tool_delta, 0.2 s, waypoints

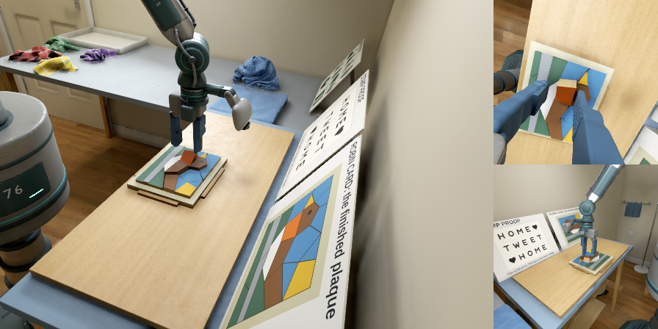R -96 463 718, 2 100 3, 95 -1 -31, 46. Camera 554, 5 58 81, 100 -9 0

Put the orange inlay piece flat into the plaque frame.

R500500504497512499499
